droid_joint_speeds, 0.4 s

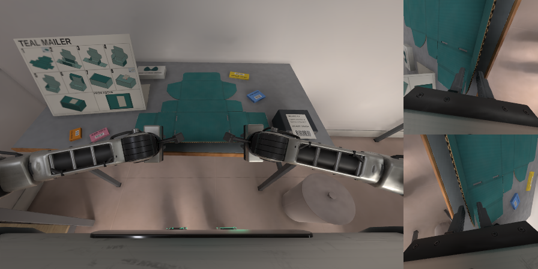R joints 37 48 -76 125 13 -78 -13, 397 -158 51, 57 1 -82, 82 1 57, 28. L joints 39 45 -78 124 13 -81 -11, 396 147 47, 57 1 -82, -82 0 -57, 28. Torso joints 459. Base. Head 0 56. Camera 111 0 520, 56 0 -83, 0 -100 0

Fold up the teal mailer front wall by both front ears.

[0.00, 0.00, 0.00, 0.00, 0.00, 0.00, 0.00, 0.85, 0.00, 0.00, 0.00, 0.00, -0.01, 0.00, 0.00, 0.86, 0.000, 0.000, 0.000, 0.000, 0.00, 0.00]
